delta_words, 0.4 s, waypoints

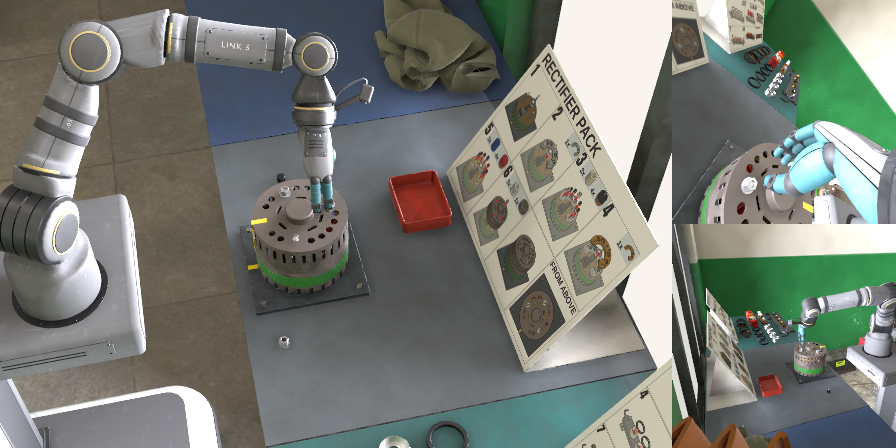R -42 1119 1004, 0 100 0, -5 0 -100, 23, tips 13 21 105, 20 57 105, 5 57 106. Base. Camera 1279, -2 76 65, 100 2 0

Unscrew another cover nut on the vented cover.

R right 8 down 9 away 22 cw 16 open 1t500500500i500500500m500500500
